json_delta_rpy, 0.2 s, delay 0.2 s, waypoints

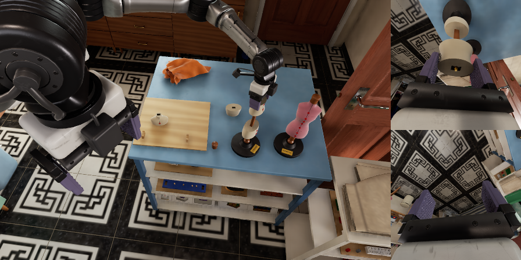R 587 -136 729, 0 0 -100, 0 100 0, 94. L 604 458 318, 8 -1 -100, 3 100 0, 63. Base. Camera 792 -199 1029, -34 46 -82, 80 60 1

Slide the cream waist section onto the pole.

{"right": {"position": {"x": 0.0, "y": -0.2, "z": 0.3}}, "left": {"position": {"x": 0.0, "y": 0.0, "z": -12.0}, "rotation": {"roll": -0.7, "pitch": -17.7, "yaw": 0.2}, "grip": 0.62}, "base": {"forward": 0.0, "left": 0.1, "turn_left": 0.0}}
